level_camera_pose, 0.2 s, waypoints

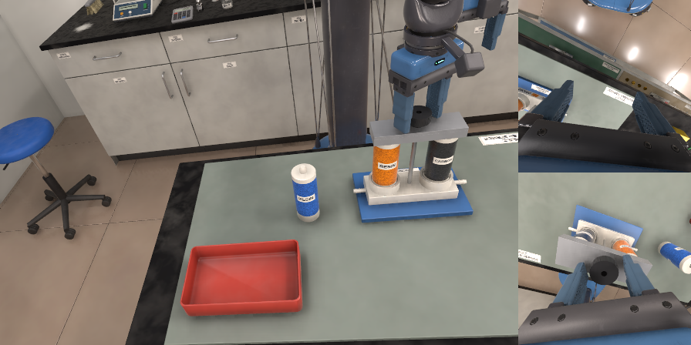R 202 392 525, 0 100 0, -90 0 -44, 57. L 362 398 738, 0 100 0, 97 0 24, 94. Camera 594, -11 67 74, 99 17 0
R551598381500600500410500456057 L591600434500600500597500524094

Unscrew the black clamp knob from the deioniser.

R551598381500600500410500456017 L591600435
